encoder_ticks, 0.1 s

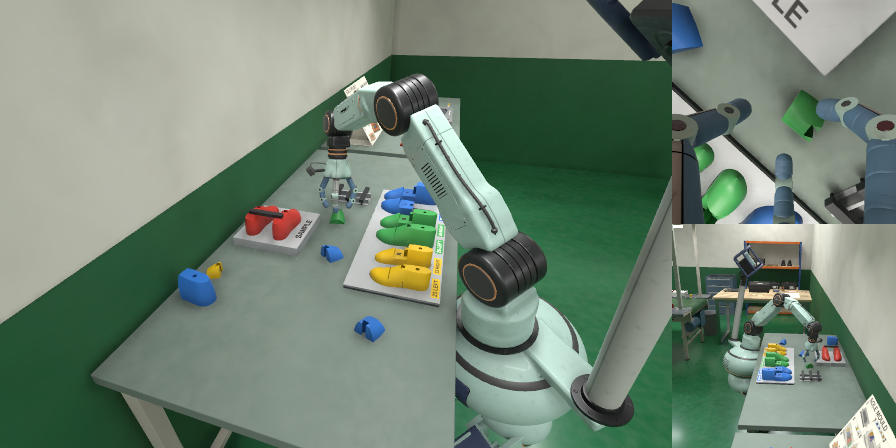R joints 79 36 78 21 77 26, 139 -511 65, 10 24 -97, -37 -89 -26, 65, tips 0 -41 146, 35 20 146, -35 20 146. Torso joints 120. Base. Camera 425 396 598, -25 -81 -54, -95 30 -1
2943,2462,2938,2282,2925,2342,65,0,-41,146,35,20,146,-35,20,146,120,0,0,2048

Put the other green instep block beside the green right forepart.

2939,2474,2948,2285,2903,2336,65,0,-41,146,35,21,147,-35,20,147,120,0,0,2048
